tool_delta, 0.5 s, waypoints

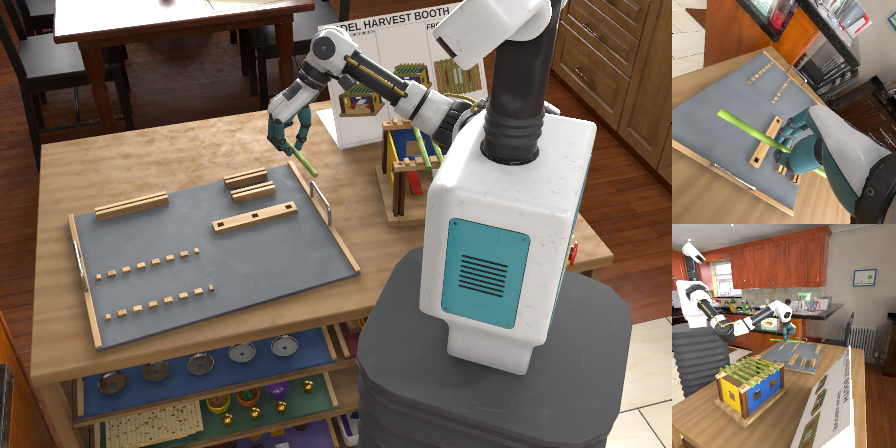R -106 885 1318, 0 100 0, -89 0 -45, 8, tips 15 35 124, 23 58 125, 7 58 125, -10 42 58, -22 42 52. Base. Camera 1076, -1 64 77, 100 2 0

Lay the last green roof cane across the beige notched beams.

R497486493500500499492t501507498i500497499m500496499r500500500l501499501 B500500500
